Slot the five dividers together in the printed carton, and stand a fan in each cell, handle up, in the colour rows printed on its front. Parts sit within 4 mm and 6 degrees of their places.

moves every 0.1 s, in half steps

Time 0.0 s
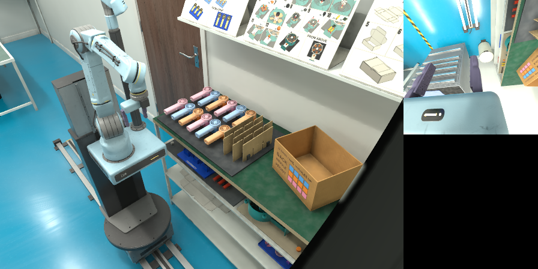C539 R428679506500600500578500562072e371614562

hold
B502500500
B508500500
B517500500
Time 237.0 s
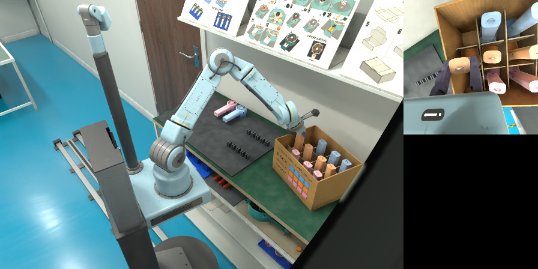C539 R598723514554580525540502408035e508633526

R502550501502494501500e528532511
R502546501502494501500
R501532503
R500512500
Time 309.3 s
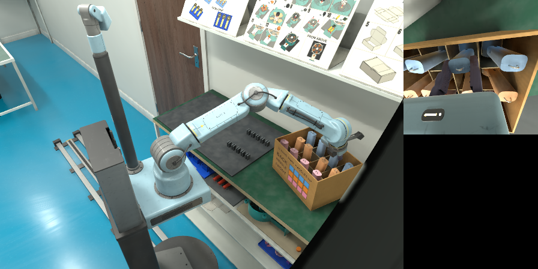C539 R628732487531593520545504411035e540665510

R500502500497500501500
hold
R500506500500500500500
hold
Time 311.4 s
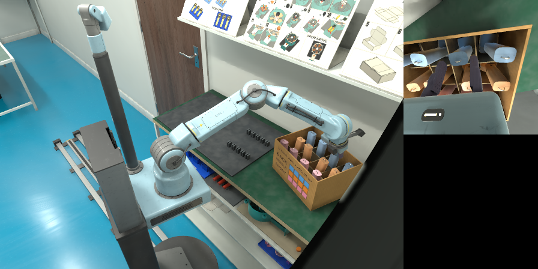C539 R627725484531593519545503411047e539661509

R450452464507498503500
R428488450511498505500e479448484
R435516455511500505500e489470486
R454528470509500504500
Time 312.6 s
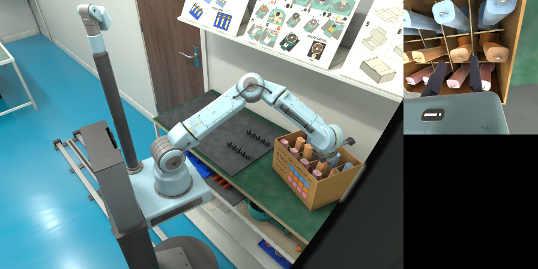C539 R612727475527592529547514413047e536652505

R507528514
R504522511
R502518510
R499510506
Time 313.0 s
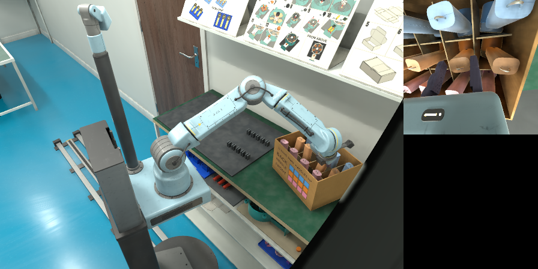C539 R613733478527592529547514413047e537655507

R499502502
R500500500
hold
hold
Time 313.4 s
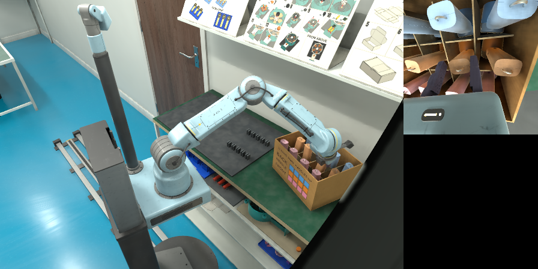C539 R613733478527592529547514413047e537655507

R500500500500500500460
R500500500500500500460
R500500500500500500460
R500500500500500500464
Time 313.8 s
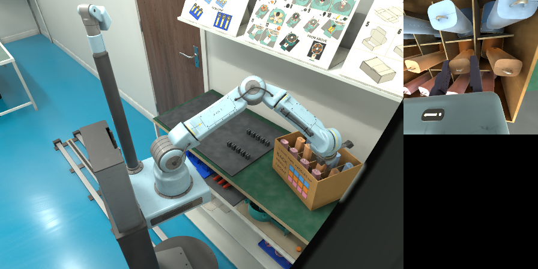C539 R613733478527592529547514413035e537655507

hold
hold
R498498504496500498500
R497496507495500498500
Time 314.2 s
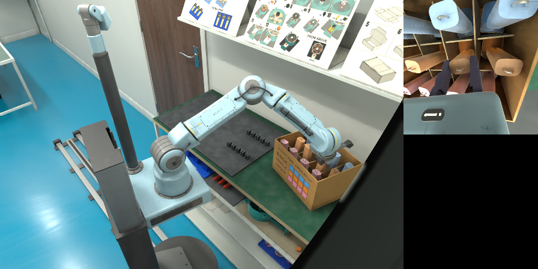C539 R613733479528592527547512412035e537655507

R495494511493500497500
R496496509491500496500
R496498509491500496500
R498500505492500499500
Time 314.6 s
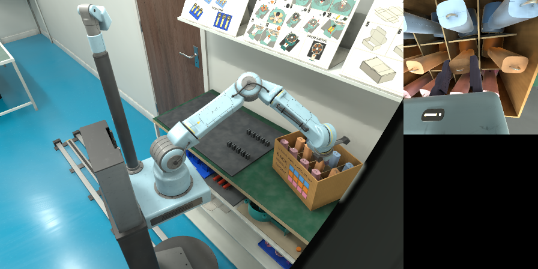C539 R612732481530593522547505412035e534654512

hold
R501502503500500500500
R500502500
R498504499
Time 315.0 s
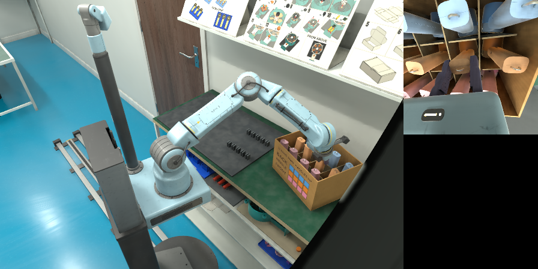C539 R612733481531593521547504412035e534655513

hold
hold
hold
R500504500499500502515
R500504500499500502512
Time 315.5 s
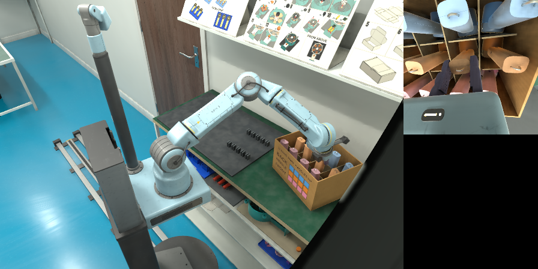C539 R612733481530593521547504412039e534655513

hold
hold
R502498496
R506500492
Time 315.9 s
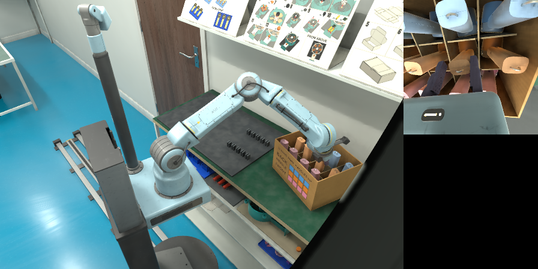C539 R612733480530593521547504412047e534655513

R506502492
hold
hold
hold
hold
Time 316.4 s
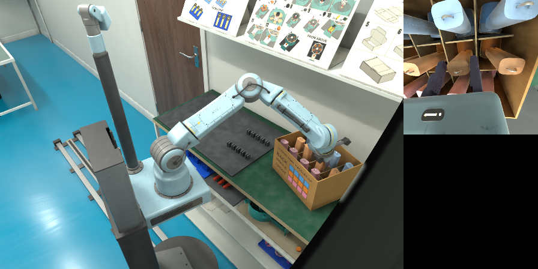C539 R613733479530593521547504412047e535655512

R498482495
R493462492
R484442497497502497500
R472432509494504495500e458456529
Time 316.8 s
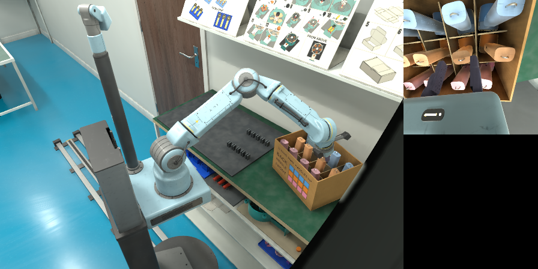C539 R611726479531593520547503412047e532650512

R443444529487510494500e432450559
R415468547484516493500e402430566
R405494556484518493500e399434559
R405514554485518493500e407462565
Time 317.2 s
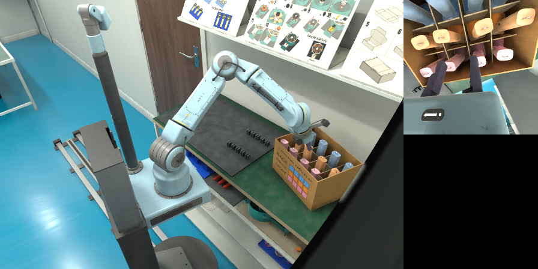C539 R592718489538592505536490407047e513637525

R422524546488514497500
R441522533494512499500
R467514516
R489506506498502499500
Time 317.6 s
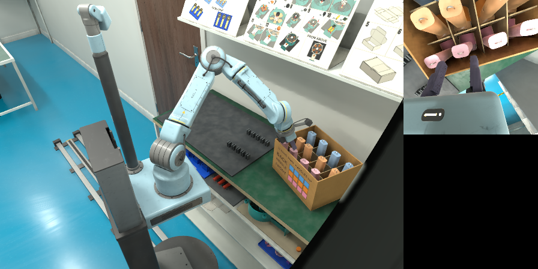C539 R581722495540592498529486405047e502635535

hold
hold
R509520500499498502495
R517540501501496503500
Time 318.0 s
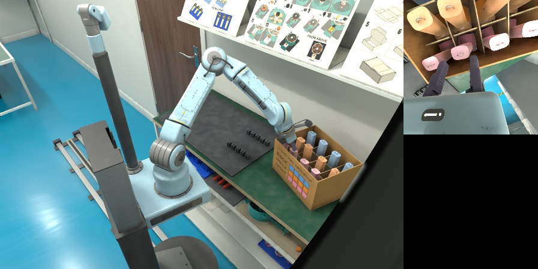C539 R583725495539592498530485406042e503637535

R519540502
R513528501500498500500
R507522503
R507520503
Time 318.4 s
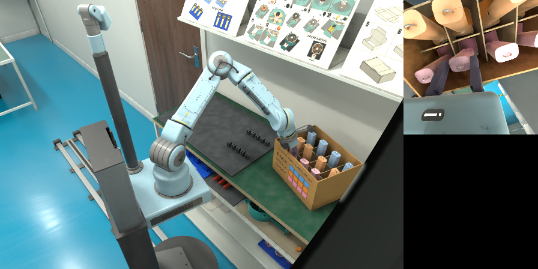C539 R585731495539592499531486406042e508641535

R504512502
hold
hold
hold
R500500500500500500460
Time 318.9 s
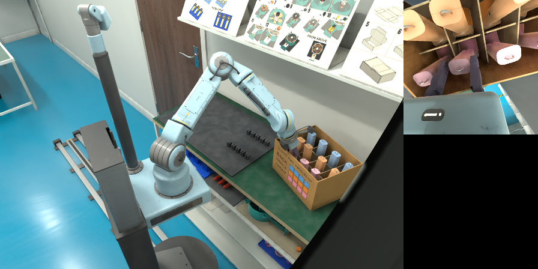C539 R586732496539592499531486406042e509642535

R500500500500500500460
R500500500500500500460
R500500500500500500464
hold
